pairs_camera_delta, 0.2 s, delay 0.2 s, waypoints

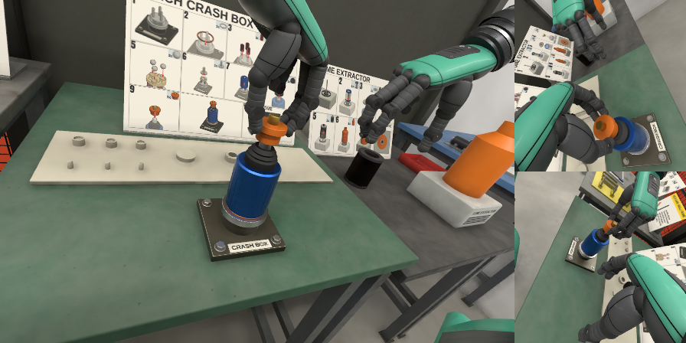R 205 -48 355, -27 81 51, -95 -14 -27, 85, tips 15 -4 125, 24 97 126, 6 97 125, -10 41 66, -21 39 59. L 19 -58 288, -27 81 52, -77 14 -62, 30, tips 15 -22 124, 24 -67 125, 7 -67 125, -10 -42 56, -22 -42 51. Base. Head -42 14. Camera 269, 27 -81 -51

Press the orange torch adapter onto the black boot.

R: position x=+0 y=+1 z=+0 thumb thumb_x=+0 thumb_y=+0 thumb_z=+0 index index_x=+0 index_y=-1 index_z=+0 middle middle_x=+0 middle_y=+0 middle_z=+1 little little_x=+0 little_y=+0 little_z=+0 | L: position x=-1 y=+5 z=+3 grip=-15 thumb thumb_x=+3 thumb_y=-26 thumb_z=-7 index index_x=-2 index_y=+14 index_z=-4 middle middle_x=-1 middle_y=+12 middle_z=-5 ring ring_x=-1 ring_y=+1 ring_z=+1 little little_x=+0 little_y=+0 little_z=+0 | base forward=+0 left=+0 turn_left=+0.0
